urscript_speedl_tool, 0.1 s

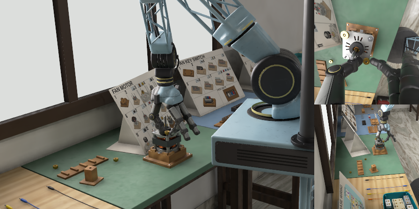R 6 588 1638, -1 100 0, 82 0 -57, 19, tips 0 -23 175, 30 109 170, 0 19 177, -30 104 172. Base. Camera 1524, -2 29 96, 100 6 0

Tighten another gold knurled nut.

speedl(in_tool([0.000, 0.000, 0.000, 0.00, 0.00, 0.00]), a=5)
rq_move(209)
set_thumb([0.000, -0.004, 0.010])
set_index([0.000, 0.072, -0.058])
set_middle([0.000, 0.000, 0.000])
set_ring([0.000, 0.031, -0.026])
set_base([0.000, 0.000, 0.00])
